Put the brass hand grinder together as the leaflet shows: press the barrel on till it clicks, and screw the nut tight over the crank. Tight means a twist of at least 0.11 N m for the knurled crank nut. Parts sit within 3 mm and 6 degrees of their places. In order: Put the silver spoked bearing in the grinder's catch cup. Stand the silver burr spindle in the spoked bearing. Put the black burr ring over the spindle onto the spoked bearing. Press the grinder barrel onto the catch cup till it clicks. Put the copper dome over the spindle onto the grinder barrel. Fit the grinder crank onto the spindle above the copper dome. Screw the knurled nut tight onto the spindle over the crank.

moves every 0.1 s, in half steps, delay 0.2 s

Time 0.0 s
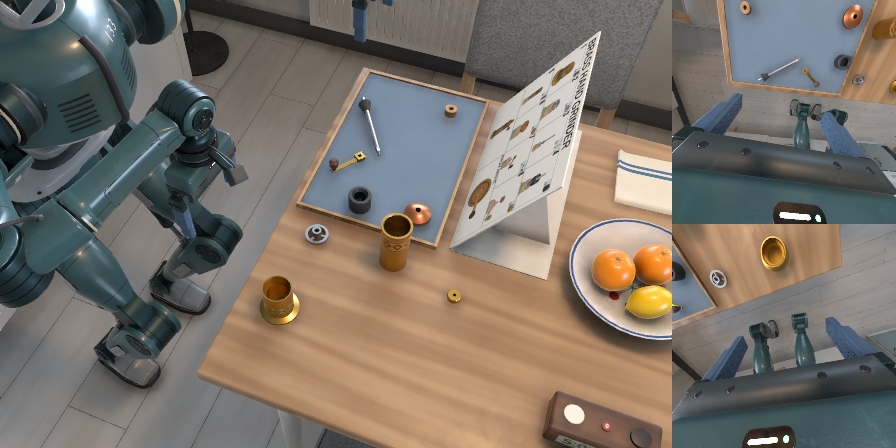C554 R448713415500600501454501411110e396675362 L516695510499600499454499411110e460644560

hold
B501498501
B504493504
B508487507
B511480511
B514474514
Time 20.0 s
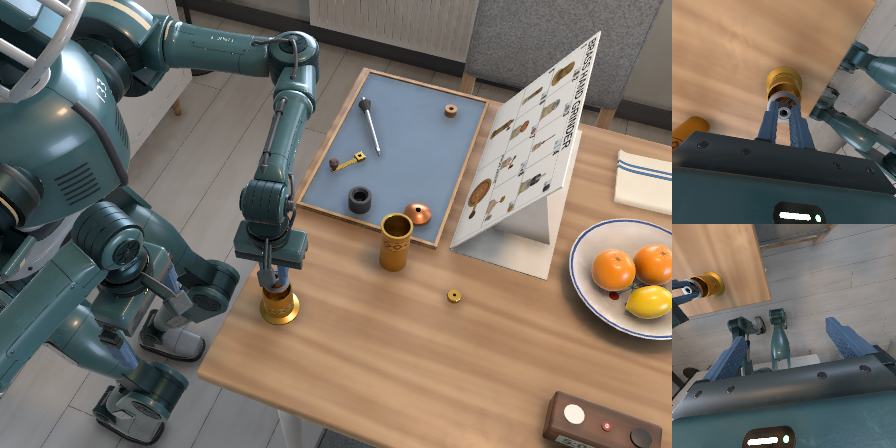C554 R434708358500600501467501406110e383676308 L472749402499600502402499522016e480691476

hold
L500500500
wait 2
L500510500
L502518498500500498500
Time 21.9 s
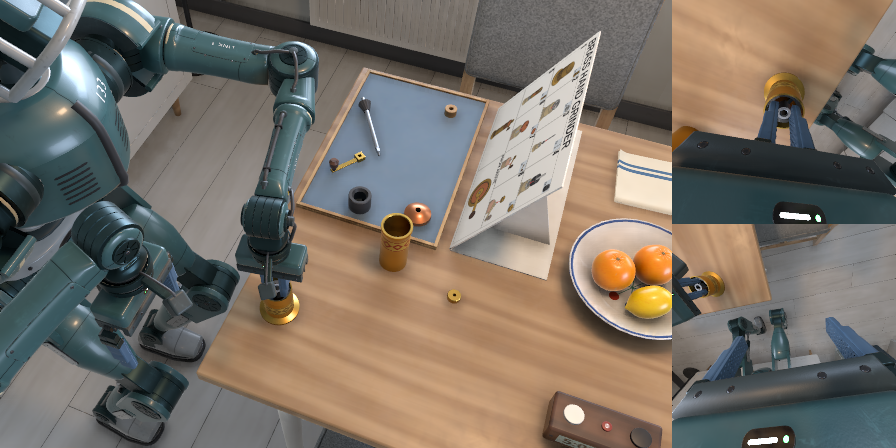C554 R434708358500600501467501406110e383676308 L472757401500600501402499522016e479695475

hold
hold
L500500500500500500495
hold
hold
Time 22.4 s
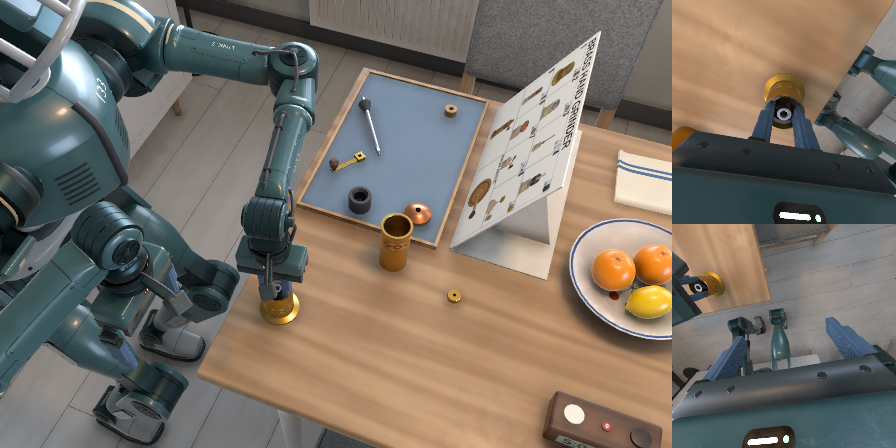C554 R434708358500600501467501406110e383676308 L472757401499600501402499521026e479696475

L500502500
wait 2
L500480502
L501460506e503472508
L511450523502498498500
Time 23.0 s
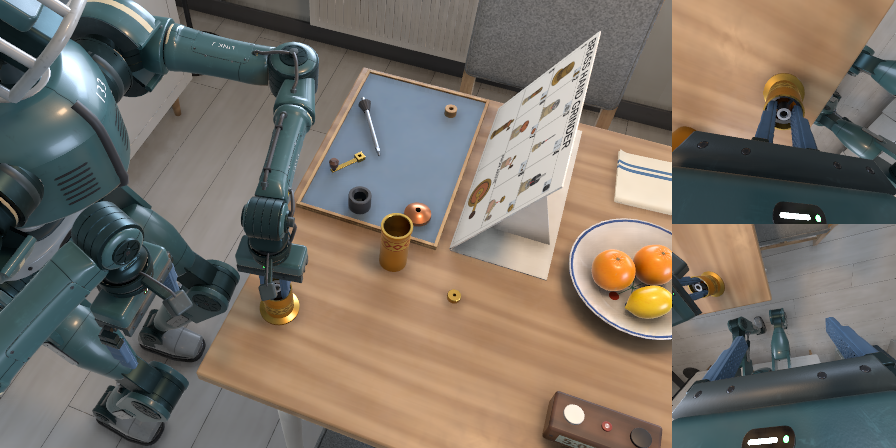C554 R434708358500600501467501406110e383676308 L472757401499600501402499521020e479696475

L521454549506496499500
L533474580512492497500
L543494603516490498505
L547508618518488498500
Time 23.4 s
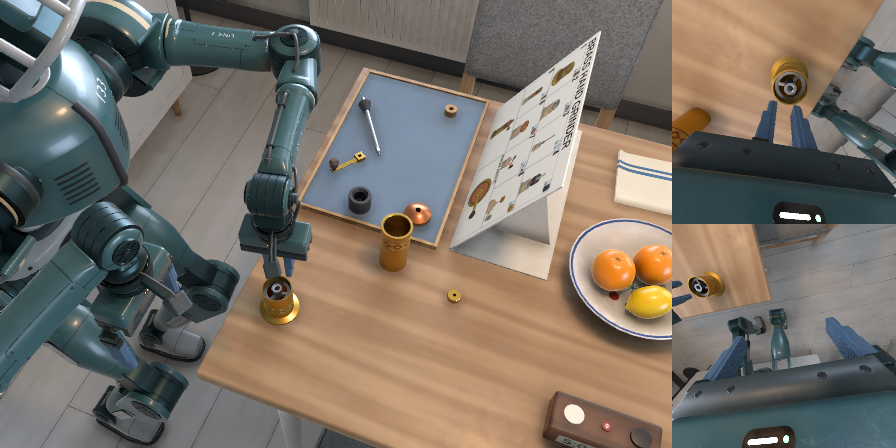C554 R434708358500600501467501406110e383676308 L475747408500600504402500519021e480690480

L549510620518488498505e498492584
Re502502500 L549510622518488498500e491488581
L547510620518488498507
L545510620520486498500
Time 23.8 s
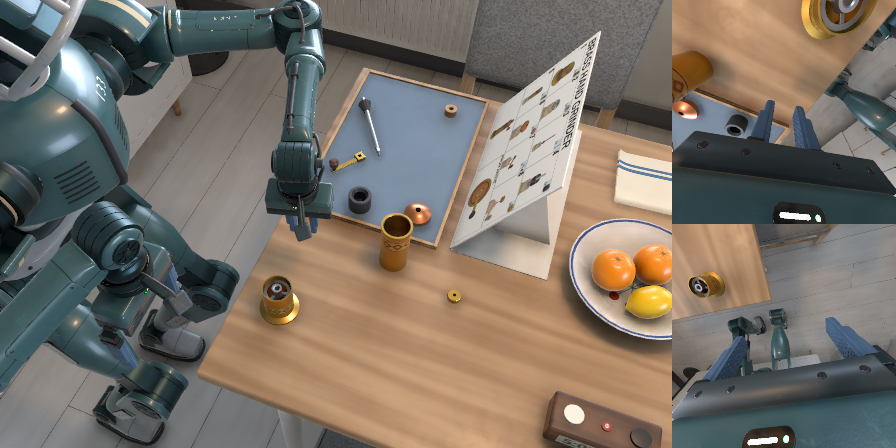C554 R435707358500600501467501406110e383675308 L485748433501599517401499511027e481688497

L545506620520486498508
L547508622522486500500
L547508620522486500505e480492556
L545508616520488500500
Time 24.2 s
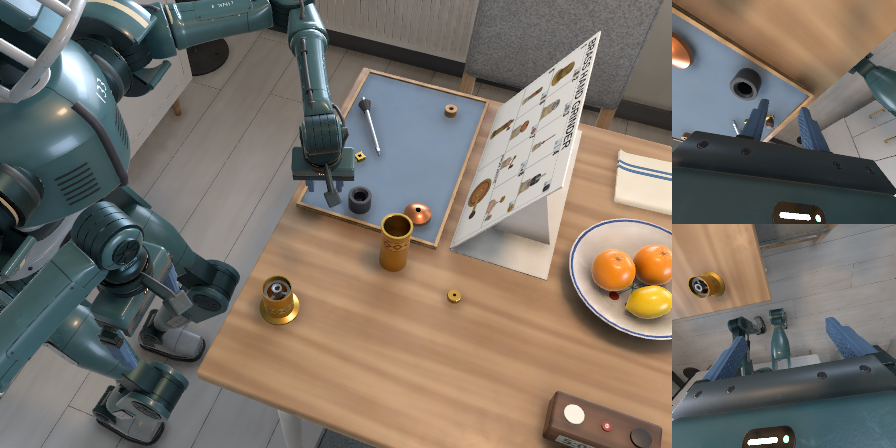C554 R434708358500600501467501406110e383676308 L494751458500595530400499501042e478688513

R500500500 L544506612518488500500
L542508607516490500500
L540508605514490502500
L539506601514490502500
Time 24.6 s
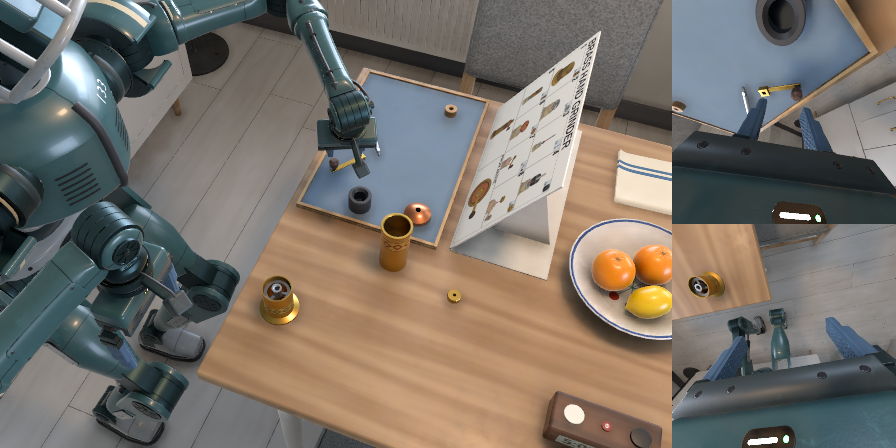C554 R434708358500600501467501406110e383676308 L503752483495590543400499491047e473687525

L537506599514492502505e485496524
L537506597512494501500
L536504591510494499497
L528504572508494499500
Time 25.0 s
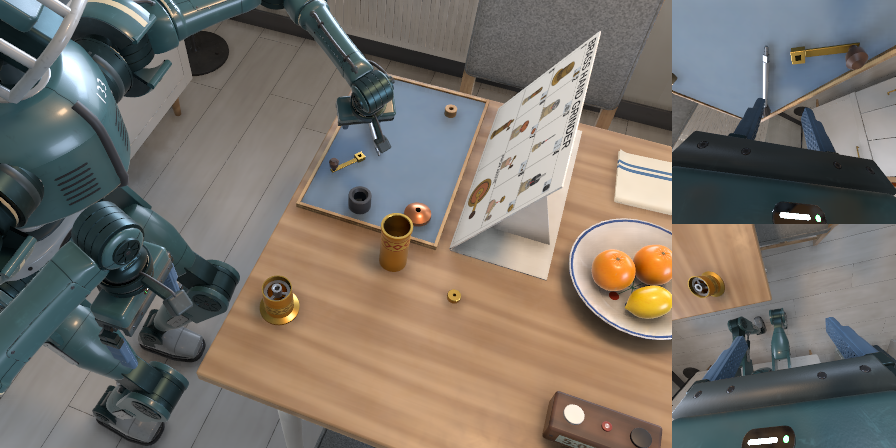C554 R434708358500600501467501406110e383676308 L511754504491586551401499485052e469688532

L519502548506496501500
L511502527504498500500
L505500513
L501500506
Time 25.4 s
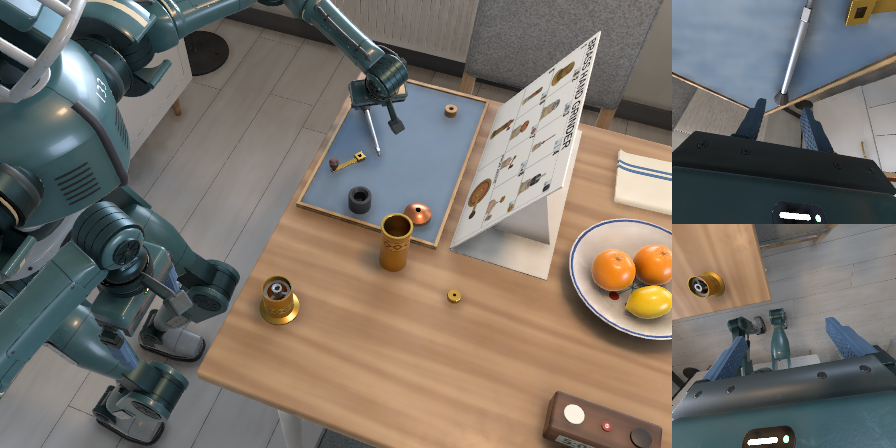C554 R434708358500600501467501406110e383676308 L517754518489583555402499481049e467688535

L500500502502500500500
hold
hold
L500500500
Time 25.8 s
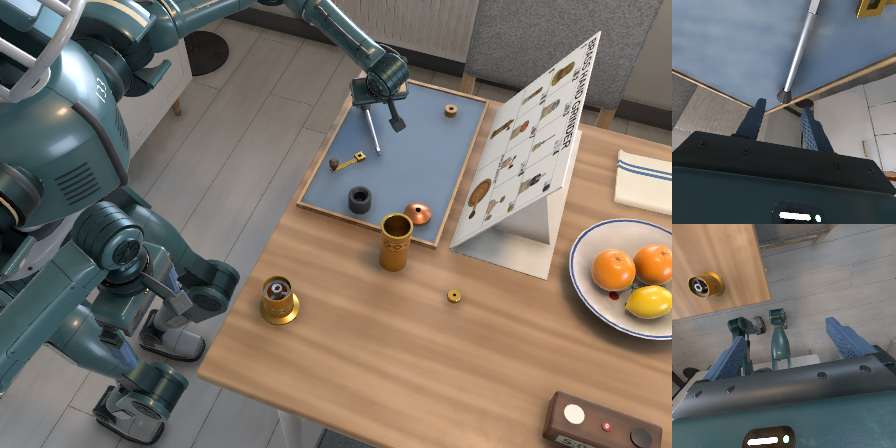C554 R434708358500600501467501406110e383676308 L517755519489582556402499481049e467688535

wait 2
L500514500498500500488
L498528500498500500477
L498538500
L500542500500500500482
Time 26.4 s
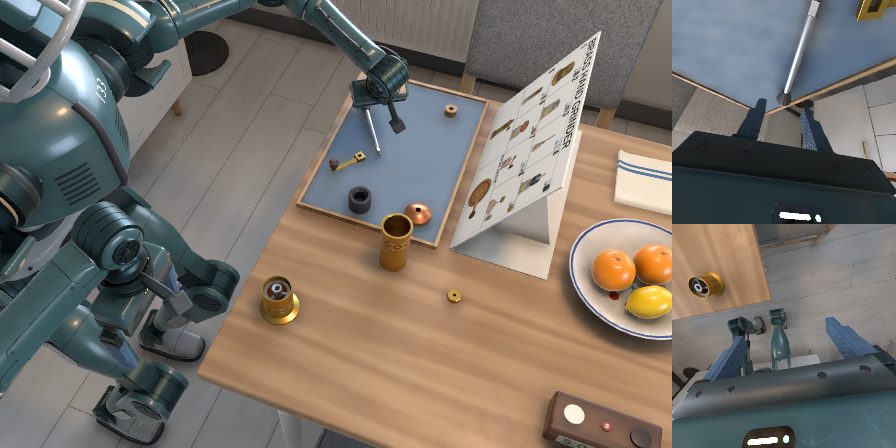C554 R434708358500600501467501406110e383676308 L517755519489583555402499481048e467689535

L500544500
L500540500
L500530500
L500518500
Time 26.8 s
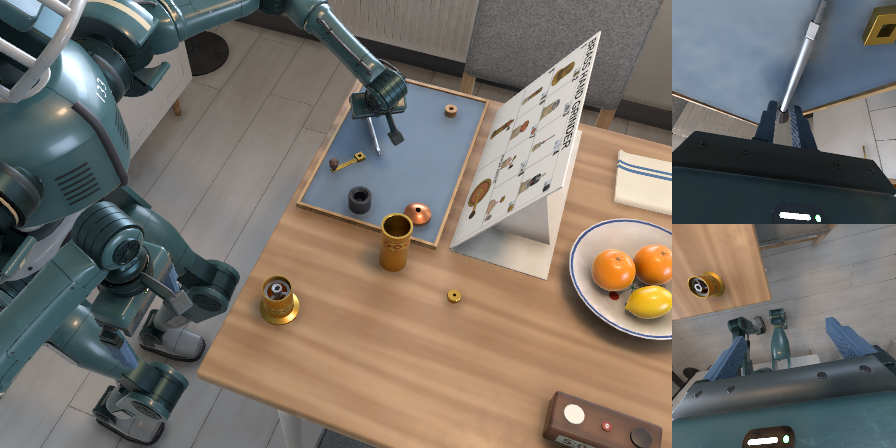C554 R434708358500600501467501406110e383676308 L517764519488583555402499481021e468692534

L500508500
hold
hold
L500500500500500500479
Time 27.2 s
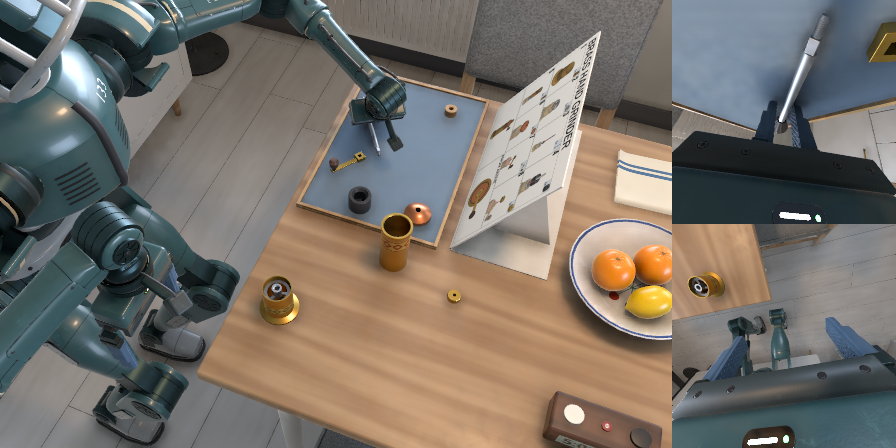C554 R434708358500600501467501406110e383676308 L517769519488583555402499481021e468694533

hold
hold
hold
hold
hold
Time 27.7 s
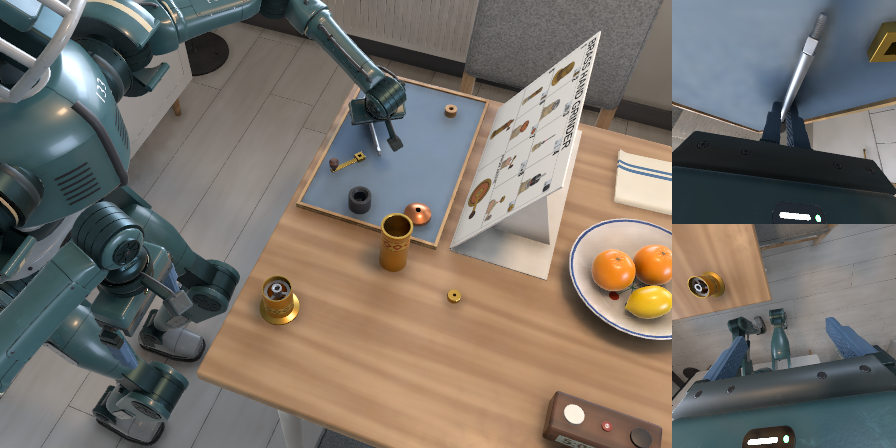C554 R434708358500600501467501406110e383676308 L517769519488583555402499481009e468694533

L498478500e497484506
L498456500e495474509
L500440500
L498440500
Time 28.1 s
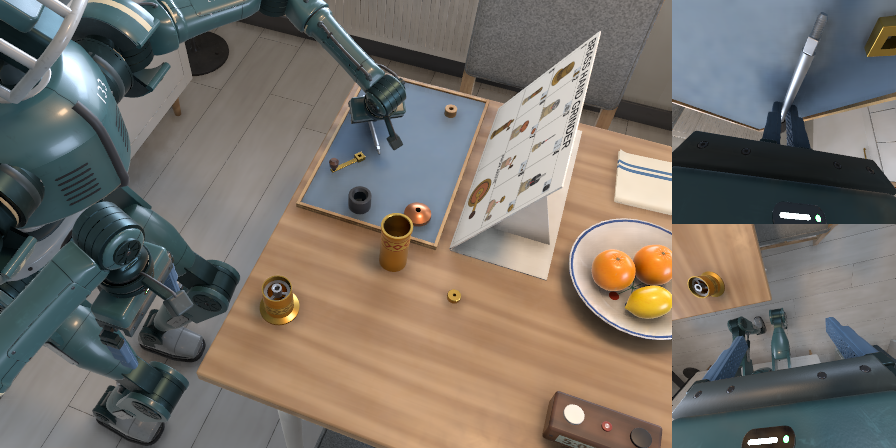C554 R435708358500600501467501406110e383676308 L517766519489583555402499481009e468693533

L498456500
L500476500
L500490502
hold
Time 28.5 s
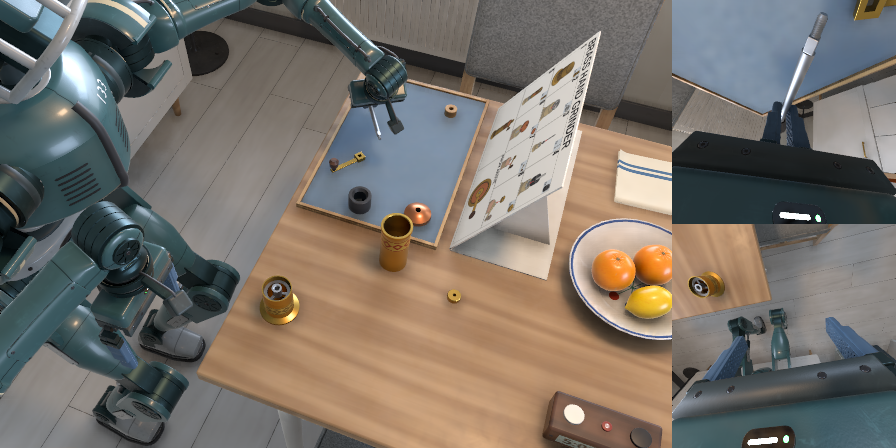C554 R434708358500600501467501406110e383676308 L516756519489583555402499481009e466689536

hold
hold
L494498479492500499500
L487496456484504496500
L476492429474506495500
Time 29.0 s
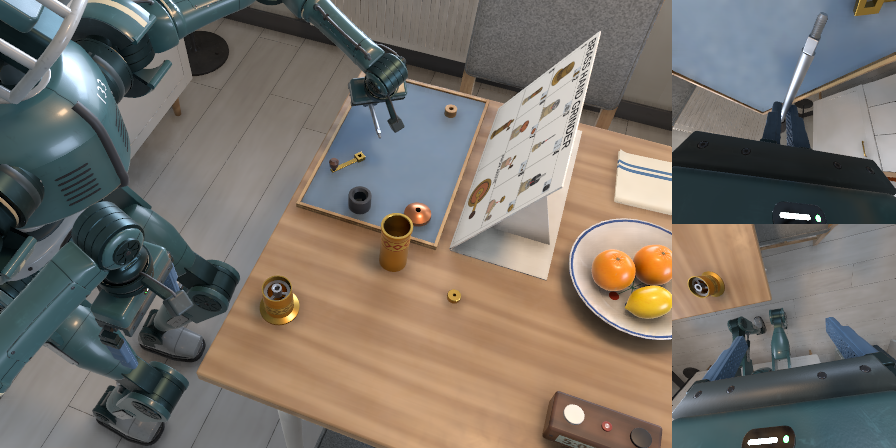C554 R434708358500600501467501406110e383676308 L516755520488583555402499481009e466688536

L468490408464508494500
L462486391458510495500e488492515
L457484382454512497500e491490511
L456482376452512497500
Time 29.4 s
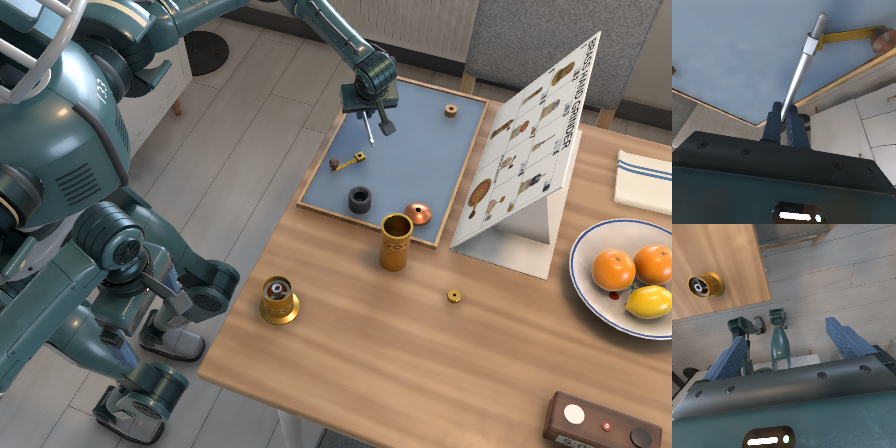C554 R434708358500600501467501406110e383676308 L512754506494591540401500485009e464688538

L456482376452512497500
L454480374452512499500
L454478374450512500500
L452478374450512500500e505506493
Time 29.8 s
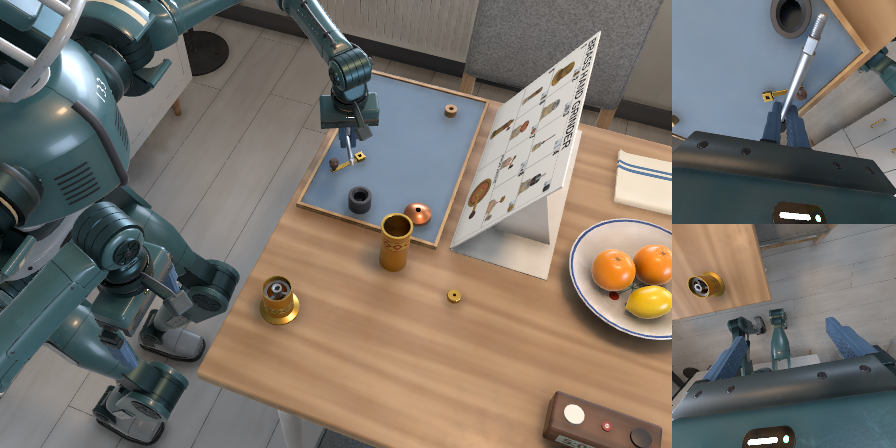C554 R434708358500600501467501406110e383676308 L503750481499600508400499494009e463687540

L454476376450512500500e507506491
L452474374451512503500e514510485
L452472372451512505500e517516478
L452472372449512504500e519518472
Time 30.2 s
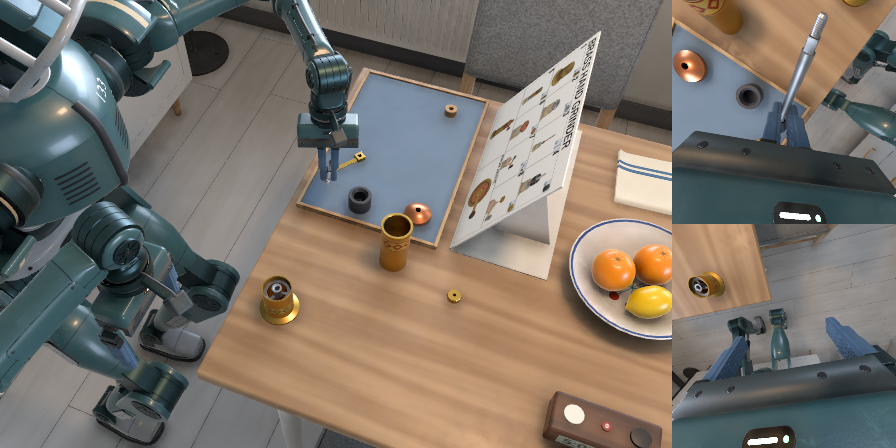C554 R434708358500600501467501406110e383676308 L493745455499596473400499503009e464689539

L454470374449512504500
L452470376449512506500
L451468380451512507500
L456472390455510507500
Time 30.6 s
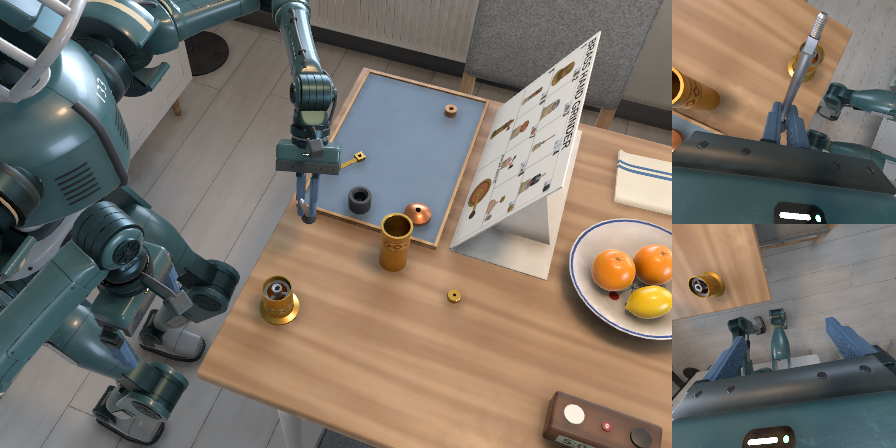C554 R434708358500600501467501406110e383676308 L484740428492581442401499512009e468693533

L461478403461510508500e519536454
L474494431469506507500e512530465
L485506458479504504500e504528480
L494510483
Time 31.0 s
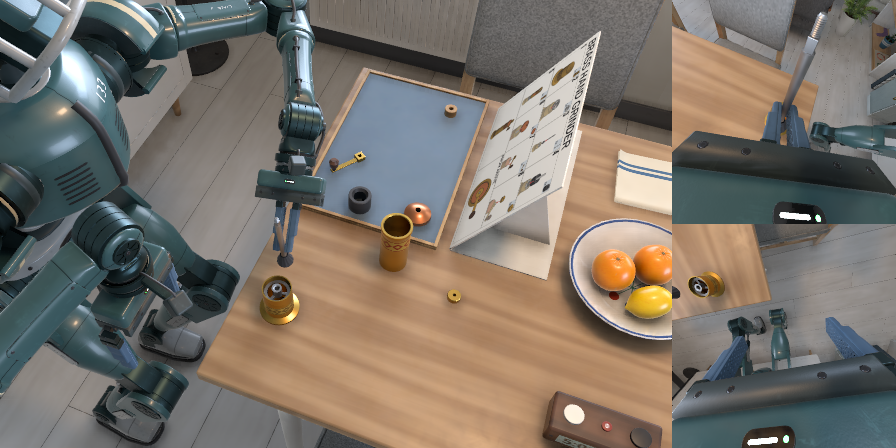C554 R434708358500600501467501406110e383676308 L474734405483559421402499520009e473700524

L498506496
L500504500
L500502500498500500500
hold
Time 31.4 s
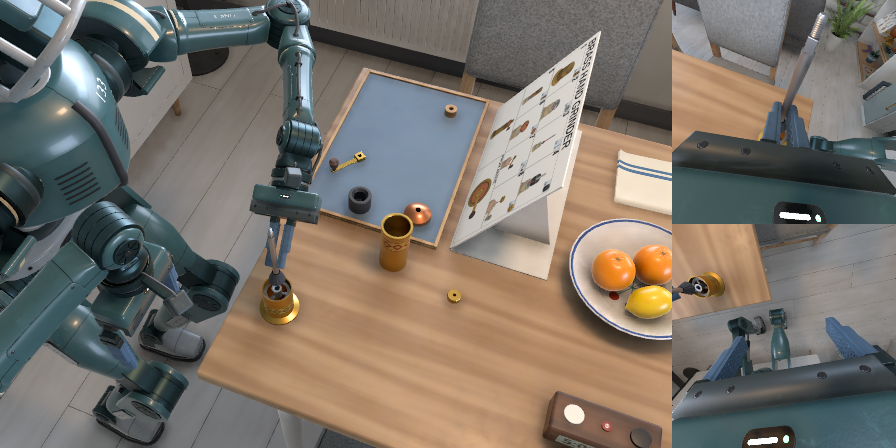C554 R434708358500600501467501406110e383676308 L472735400481551416402499522009e473704521

L500500500
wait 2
L498508502
L496518504
L496520504
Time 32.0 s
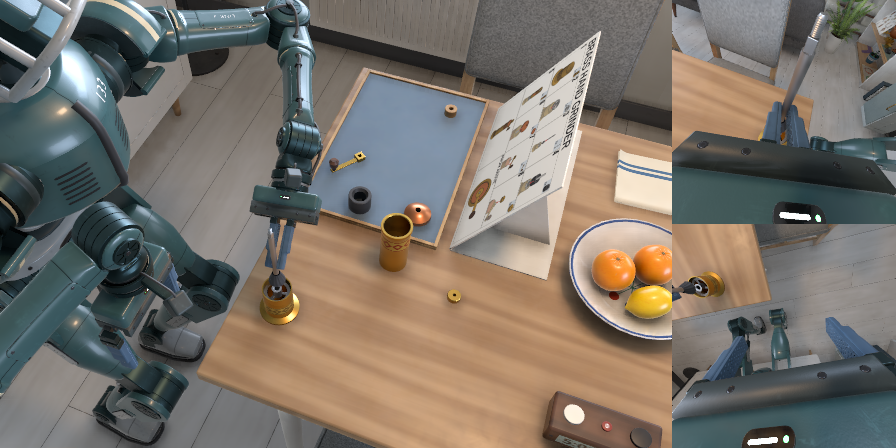C554 R434708358500600501467501406110e383676308 L472736400481550416402500522009e473705521

L498518502
L500516500
L500518500
L500514500
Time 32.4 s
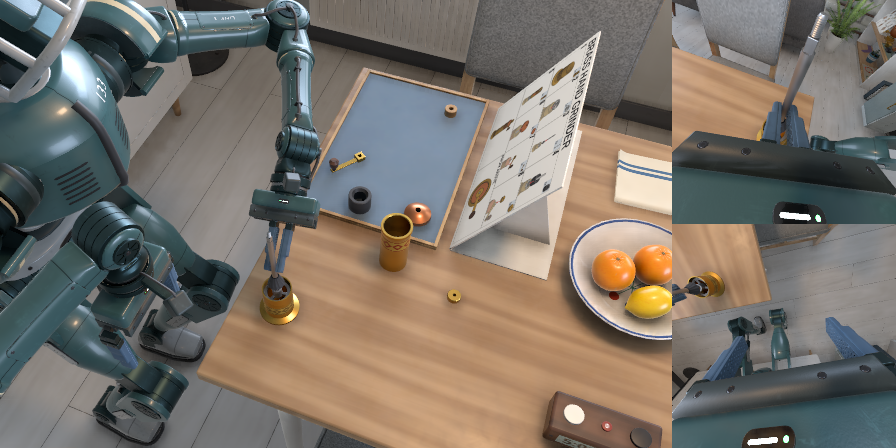C554 R434708358500600501467501406110e383676308 L472739400481550416402500522009e473707521

L500512500
hold
hold
L500502502502500500515
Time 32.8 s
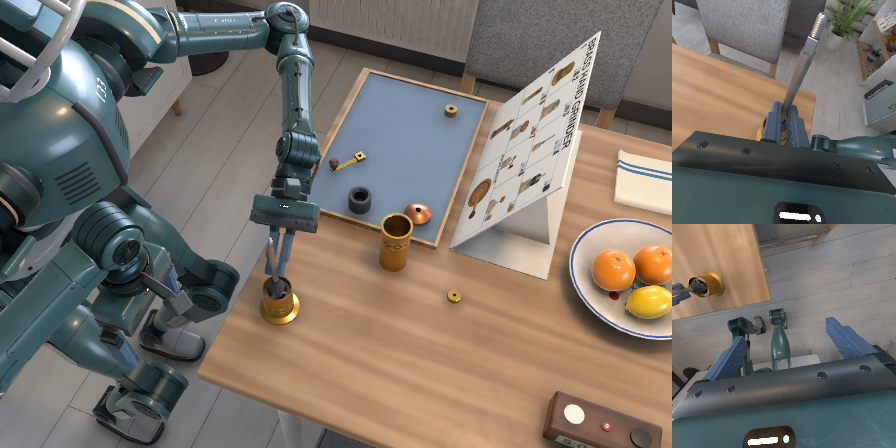C554 R434708358500600501467501406110e383676308 L472742400481550416402500522009e472708521

hold
hold
L500502500
hold
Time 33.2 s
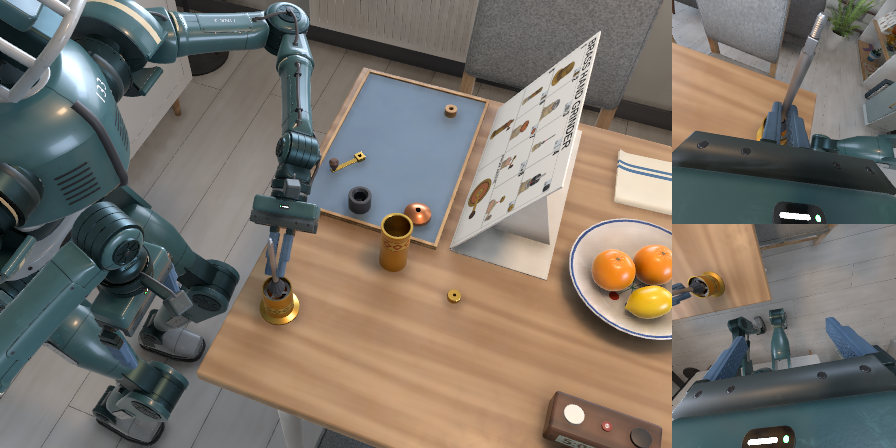C554 R434708358500600501467501406110e383676308 L472743400481551416402500522009e472708521

hold
hold
hold
hold
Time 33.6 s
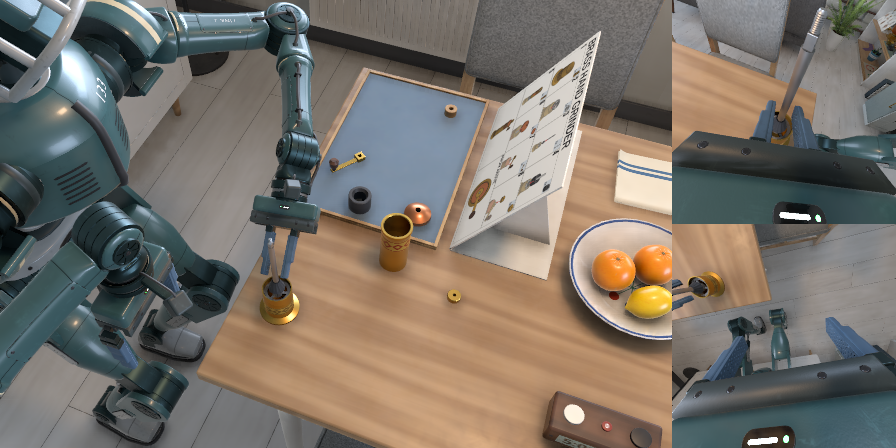C554 R434708358500600501467501406110e383676308 L472743400481551416402499522024e472708521

hold
hold
L502490516
L508480535
L514472554
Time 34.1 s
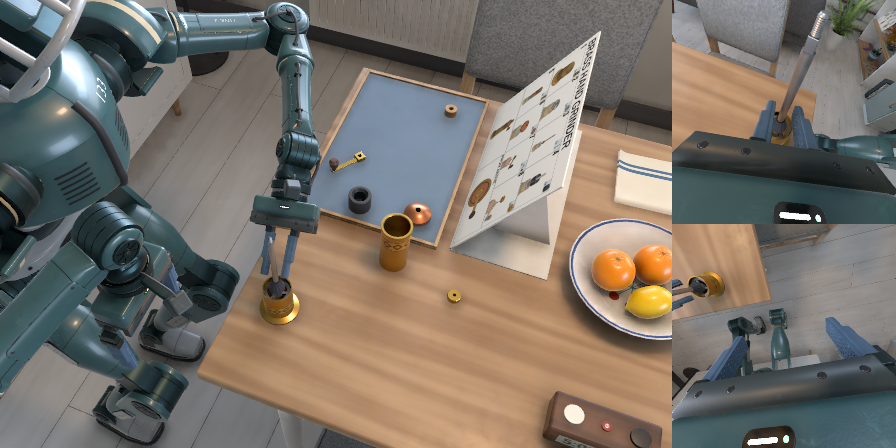C554 R434708358500600501467501406110e383676308 L472743400481551416402499522024e472708521

L519472563500498500500
L532488572504496500500
L541506581506494499506e466482554
L555520587510490499500
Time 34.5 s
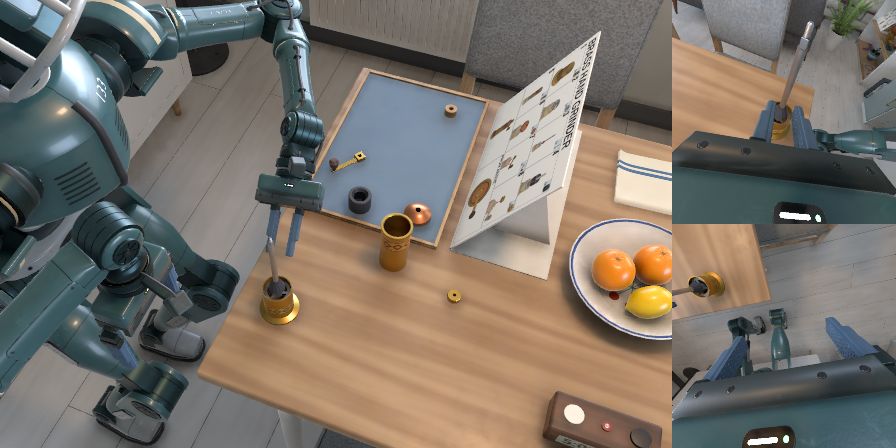C554 R434708358500600501467501406110e383676308 L474738410482551416402500521024e468706530

L559528587512488499519
L553530579512490499500
L545526567510490499517
L536520554508492499500
